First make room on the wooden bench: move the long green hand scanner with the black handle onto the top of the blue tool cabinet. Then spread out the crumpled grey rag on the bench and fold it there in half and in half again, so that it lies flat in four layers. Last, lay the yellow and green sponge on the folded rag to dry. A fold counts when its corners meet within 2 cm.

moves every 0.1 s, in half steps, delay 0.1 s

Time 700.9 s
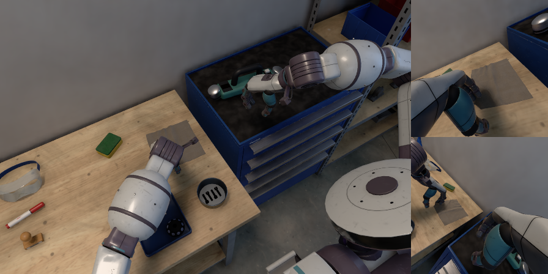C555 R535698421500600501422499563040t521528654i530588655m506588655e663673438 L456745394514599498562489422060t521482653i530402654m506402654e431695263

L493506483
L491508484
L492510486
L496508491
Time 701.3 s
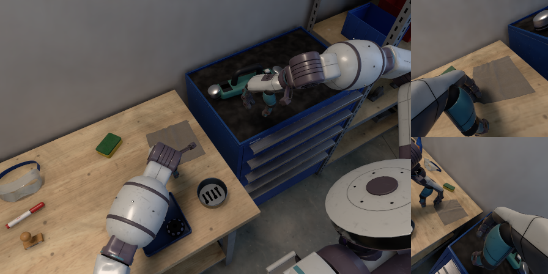C555 R535698421500600501422499563040t521528654i530588655m506588655e663673438 L454746390515599498562489422060t521482653i530402654m506402654e431697259

hold
hold
hold
L498506497
L494512495
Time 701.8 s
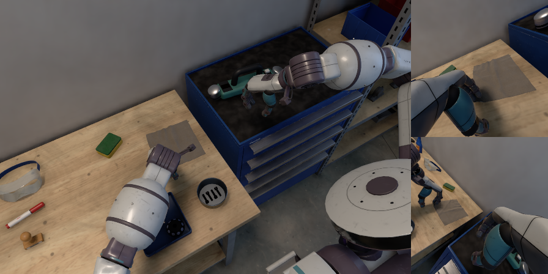C555 R535698421500600501422499563040t521528654i530588655m506588655e663673438 L454747389514599498562489422060t521482653i530402654m506402654e431698258

L494514495
L496510498
L499506498
hold
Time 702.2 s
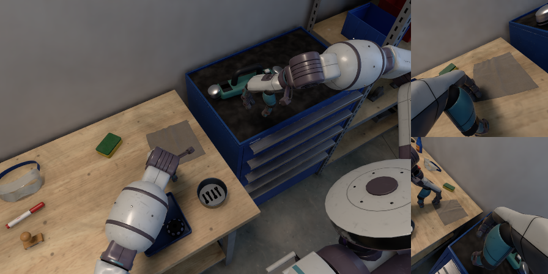C555 R535698421500600501422499563040t521528654i530588655m506588655e663673438 L453749389515599498562489422060t521482653i530402654m506402654e431698257

hold
hold
R488500501t500498500i500503500m500503500 L500494500t500496500i500503500m500503500
R476502500t500495500i500505500m500505500 L501486502i500502500m500501500
R461510500500502500500 L498480504500504500500t501486498i500509499m500504499
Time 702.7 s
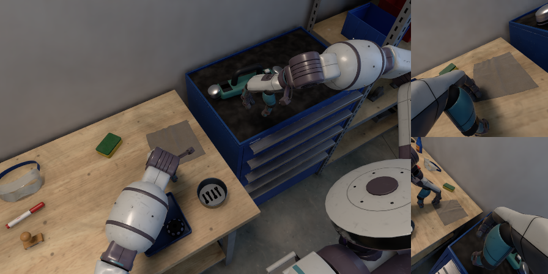C555 R534698421500600501422499563042t521527653i530589655m506590655e661673438 L453748388514599498562490422057t522481653i530403654m506403654e431698257

R448518502502504499500 L496478508501508502500t500498500i500502500m500502500
R429526506502508499500 L494474512502510503500t500496500i500503500m500502500
R413532505500510500500 L490472517501512504500t500488498i500508499m500506499
R404536506501512502500e411498502 L485478528501516504500t500502500i500499500m500501500e497486517
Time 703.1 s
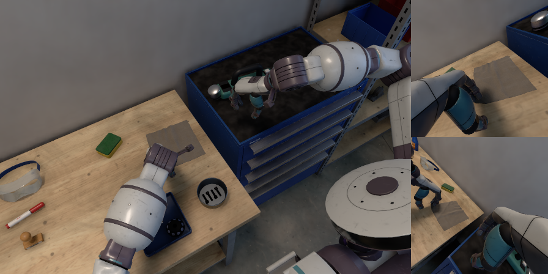C555 R521703422501600501425500566050t521523653i530593655m506593655e646673440 L452743390512599498557491419047t522475653i530408654m506406654e431697259

R403540507501512502500e407498497 L482488537502518506500e497484524
R405542508501512502500 L479494544503518508500m500498501
R406546510501514502500 L477498548505518507500
R412554513502514503500 L476500549503518505500
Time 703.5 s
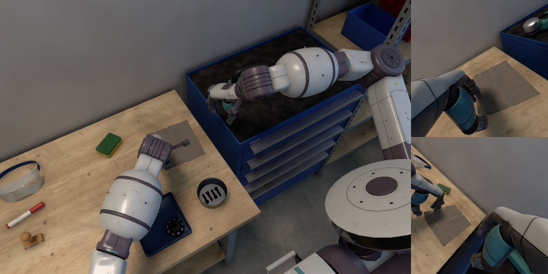C555 R500711423501600501431500573050t521523653i530593655m506593655e625673439 L448740399508600498546494412049t522476653i530407654m506407654e430695265

R420564515502512503500 L476502549502520506500
R432574521501512502500 L477502548502518506500
R440580525501512502500 L479500544505516507500
R447582525501512502500 L482500537503514505500e500496524
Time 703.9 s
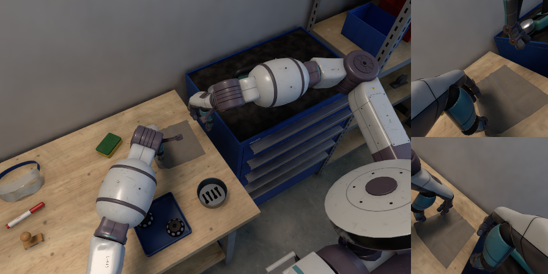C555 R484726427501600501439500579050t521523653i530593655m506593655e610680438 L443741409503600498534497406049t522477653i530407654m506407654e430695273

R453578523502512503500 L485500530503512505500e502490523
R465562520502508503500 L487498524502510503500e501494519
R478542513501506502500 L493500517501508502500
R489518508
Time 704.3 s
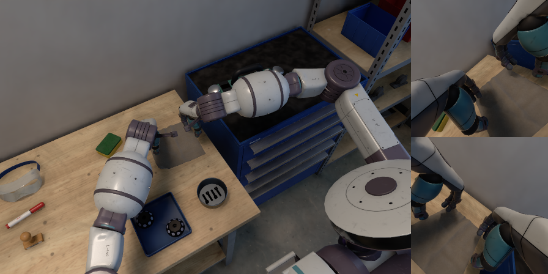C555 R475741432500600501445499583050t521523653i530593655m506593655e602687437 L439741416501600499525499403049t522477653i530407654m506407654e430694278

hold
hold
L500500500
R500504500 L498504501
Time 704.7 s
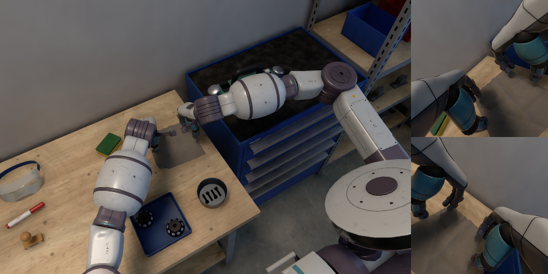C555 R474742432500600502445499584050t521523653i530593655m506593655e602688437 L439740416500600500524499403049t522477653i530407654m506407654e430694277

R500518497498500501500 L500518500
R499532496 L499532498
R500534497497500500500 L499534498
R500530497 L500530500
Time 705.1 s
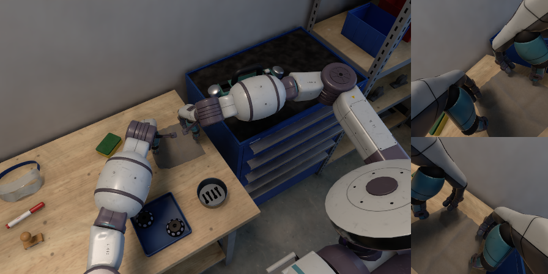C555 R474747432500600501445499584050t521523653i530593655m506593655e602691437 L439745416500600500524499403049t522477653i530407654m506407654e430696277

R502526499 L502526499
R500524500 L502524499
R500514500
R500506500 L500506500
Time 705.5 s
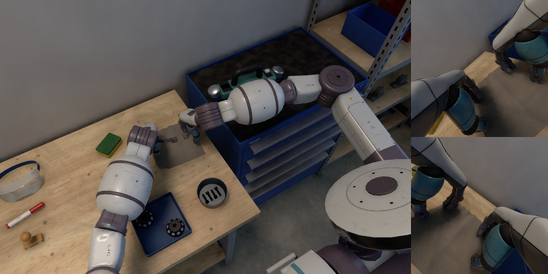C555 R474752432500600500445500584050t521523653i530593655m506593655e602693438 L439750416500600500524499403049t522477653i530407654m506407654e430698277

Rt501500500
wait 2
R500506500 L501504502
L500506500
R500508500 L500508500m500499501
hold
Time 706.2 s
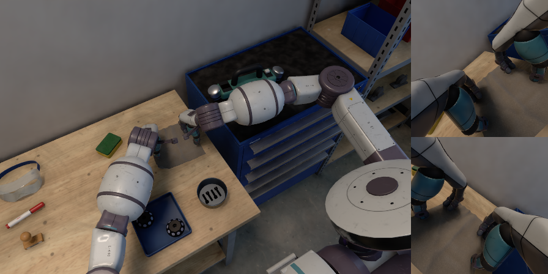C555 R474752431500600500445500584050t521523653i530593655m506593655e602693438 L439751416500600500524500403049t522477653i530406654m506407654e430698277

Li500501501
Lt500501501
hold
Li501501500
Rt501502500i500498500m500498500 Lt500498500i501504500m500502500
Rt500505500i500495500m500495500 Lt500495500i500507500m500505500
R498510501 Lt500494500m500505500
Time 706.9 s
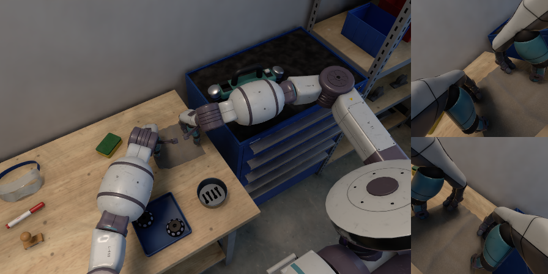C555 R474752431500600500445500584048t521523653i530591655m506592654e602693438 L439750416500600500524500403046t521476654i530409655m506409655e430698277

Rt500505500i500495500m500495500 Li500507500m500505500
R498508501t501505500i500495500m500495500 L498510501t500495500i500508500m500505500
R497510500t501505500i500495500m500495500 L500510503t500495500i500508500m500505500
Rt501506500i500494500m500495500 Lt500495500i500508499m500505500
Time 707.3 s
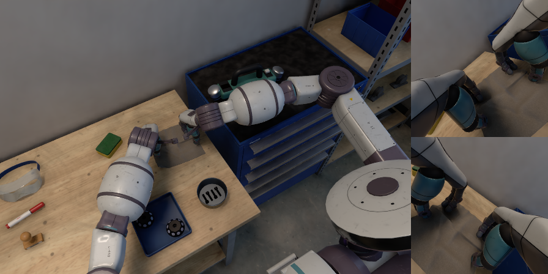C555 R474752431500600500445500584038t520526654i530585655m506585654e602693438 L439750416500600500524500403033t521470654i530417655m506415655e430698277

R497510502t501506500i500494500m500495500 Lt500495500i500508499m500505500
R497508502t501507500i500494500m500495500 L500510500t500494500i500507500m500505500
R497510502t501507500i500494500m500495500 Li500505500m500505500
R497510502t501507500i500494500m500495500 L500510503t500493500i500506500m500505500
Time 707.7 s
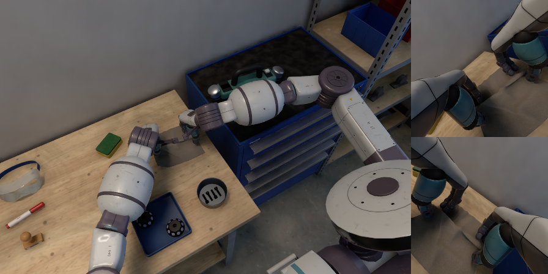C555 R474752431500600500445500584028t520531654i530578655m506579654e601693438 L440750416500600500524500403021t521465654i530425655m506421655e430698277

R497510502t501508499i500494500m500495500 Lt500493500i500507500m500505500
R497510502t501509499i500494500m500495500 Lt500492499i500506500m500505500
Rt501508499i500494500m500495500 Lt501491499i500507500m500505500
Rt501506500i500494500m500495500 Lt501491499i500507499m500505500
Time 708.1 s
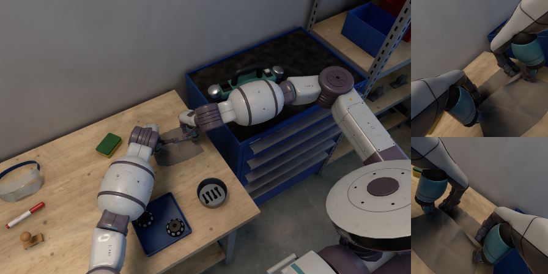C555 R473752431500600500445500584013t521539653i529571655m506573654e601693438 L440750416500600500524499403008t521459654i530432655m506428655e430698277

Rt500505500i500493500m500495500 Li500507499m500505500
Rt500505500i500493499m500495500 L500510500t500495500m500505500
Rt500506500i500493499m500495500 Lt500495500m500505500
Rt500506500i500494499m500495500 Lt500499500i500502500m500505500
